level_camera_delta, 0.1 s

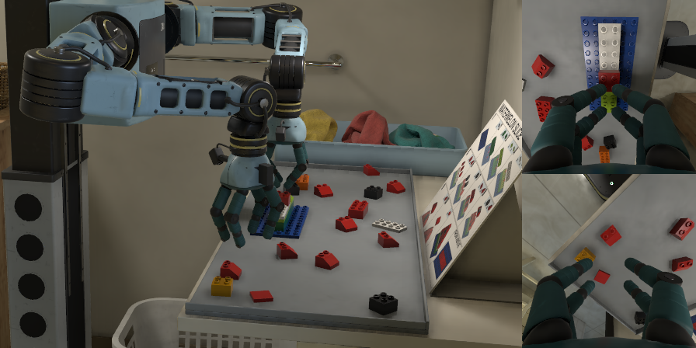R -11 460 1348, 0 100 0, 74 -1 67, 42, tips 18 -30 131, 19 29 131, -19 30 131, -19 -29 131. L 59 468 1705, 0 100 0, -99 0 15, 7, tips 19 12 130, 19 -11 130, -19 -11 131, -19 12 130. Base. Camera 559, 1 26 97, 100 -3 0

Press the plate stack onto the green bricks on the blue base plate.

R500500500500500500501t500499500i500501500m500500500r500500500 L501504500500500500493t500494498i500510496m500510496r500490496 B500500500
